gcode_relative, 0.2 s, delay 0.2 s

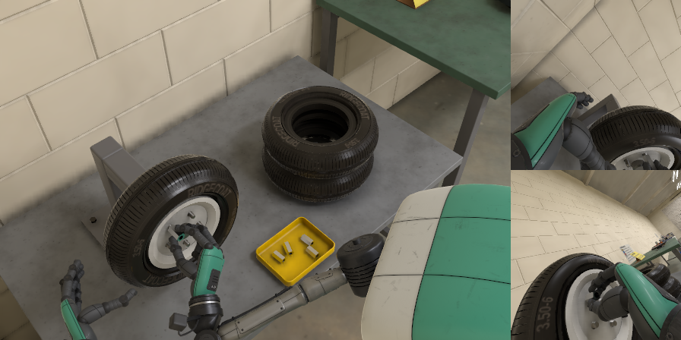R 586 -23 304, 99 -16 -1, -13 -85 51, 10, tips 15 34 124, 24 58 125, 6 59 125, -10 41 57, -22 41 52. L 647 126 274, 19 -98 -1, -98 -19 1, 96, tips 15 21 118, 21 -115 119, 4 -115 120, -13 -116 117, -28 -113 96. Base. Camera 25 358 1208, 45 -50 -74, -77 -64 -4

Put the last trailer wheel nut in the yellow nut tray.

T1 G91 G1 X0.5 Y-0.2 Z-0.6 A-25.0 B3.9 C-0.6 S0.0
T1 M100 (ring) 0.4 1.7 -0.7
T1 M100 (little) -0.6 0.7 -1.6
